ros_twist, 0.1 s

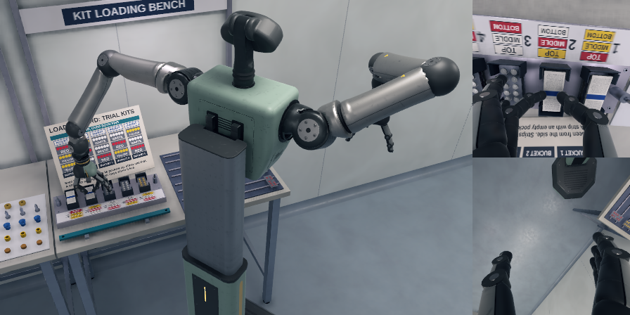R 412 -313 399, 0 0 -100, 0 100 0, 126, tips 0 -75 145, 23 74 147, 0 74 147, -23 74 147. L -110 656 64, 0 0 -100, -83 56 0, 16, tips 0 18 144, 23 -77 145, 0 -15 145, -23 -78 145. Base. Camera -956 -644 1312, 67 44 -60, 56 -83 1

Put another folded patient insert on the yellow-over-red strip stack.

right_twist: {linear: {x: 0.000, y: 0.000, z: 0.000}, angular: {x: 0.00, y: 0.00, z: 0.00}}
right_gripper: {position: 0.126}
right_thumb: {thumb_x: 0.000, thumb_y: 0.000, thumb_z: 0.000}
right_index: {index_x: 0.000, index_y: 0.000, index_z: 0.000}
right_middle: {middle_x: 0.000, middle_y: 0.000, middle_z: 0.000}
right_ring: {ring_x: 0.000, ring_y: 0.000, ring_z: 0.000}
left_twist: {linear: {x: -0.001, y: -0.004, z: 0.007}, angular: {x: 0.00, y: 0.00, z: 0.00}}
left_gripper: {position: 0.001}
left_thumb: {thumb_x: 0.000, thumb_y: 0.035, thumb_z: 0.012}
left_index: {index_x: 0.000, index_y: -0.055, index_z: -0.030}
left_middle: {middle_x: 0.000, middle_y: -0.045, middle_z: 0.015}
left_ring: {ring_x: 0.000, ring_y: -0.060, ring_z: -0.036}
cmd_vel: {linear: {x: 0.000, y: 0.000}, angular: {z: 0.00}}
